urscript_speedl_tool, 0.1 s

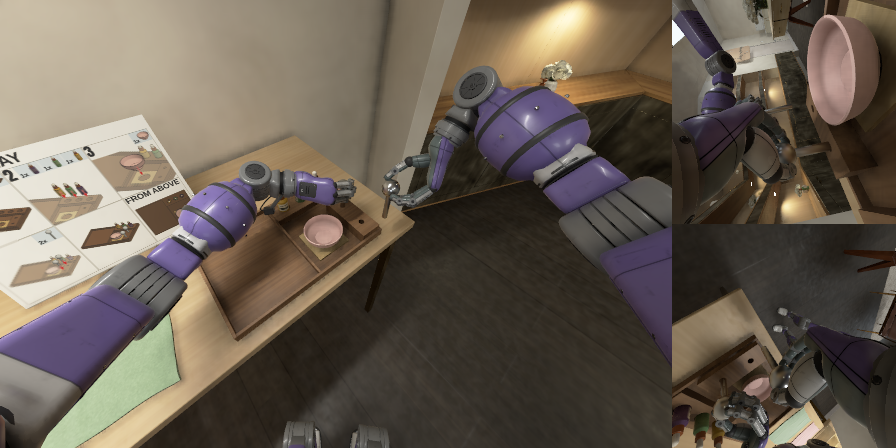R 132 343 394, -85 52 8, 37 70 -61, 34, tips 15 23 124, 21 72 126, 4 71 125, -13 66 122. L 16 408 458, 61 40 68, -78 14 61, 31, tips 15 -24 124, 21 -68 125, 4 -71 125, -12 -65 122. Base. Head 3 51. Camera 521, 0 77 63, 100 0 0

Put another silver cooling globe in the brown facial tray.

speedl(in_tool([0.000, 0.000, 0.000, 0.00, 0.00, 0.00]), a=5) # right
rq_move(204) # right
set_thumb([0.000, 0.000, 0.000]) # right
set_index([0.000, 0.000, 0.000]) # right
set_middle([0.000, 0.000, 0.000]) # right
set_ring([0.000, 0.000, 0.000]) # right
speedl(in_tool([0.018, 0.001, 0.008, -0.09, -0.04, 0.01]), a=5) # left
rq_move(210) # left
set_thumb([-0.007, 0.080, 0.021]) # left
set_index([0.010, -0.040, 0.010]) # left
set_middle([0.000, -0.039, 0.020]) # left
set_ring([0.000, 0.000, 0.000]) # left
set_base([0.000, 0.000, 0.00])
set_head([0.00, 0.00])
